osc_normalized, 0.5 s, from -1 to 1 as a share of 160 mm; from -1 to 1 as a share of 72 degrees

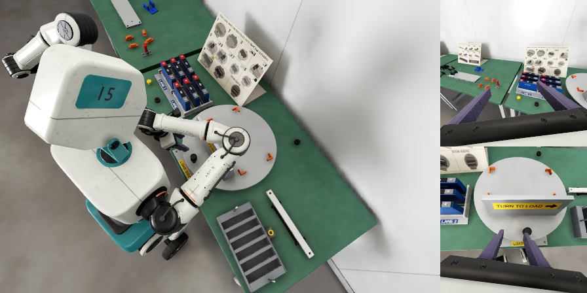R 305 -19 174, 36 -18 -91, -45 -89 0, 54. L 269 473 340, 90 5 -44, 9 -99 8, 128. Base. Camera 40 -399 1096, 35 25 -90, 68 -73 6

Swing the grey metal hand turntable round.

[0.000, 0.004, 0.000, 0.000, 0.000, 0.000, 0.15, -0.006, 0.005, 0.000, 0.000, 0.000, 0.000, -1.00, 0.059, -0.006, -0.138]
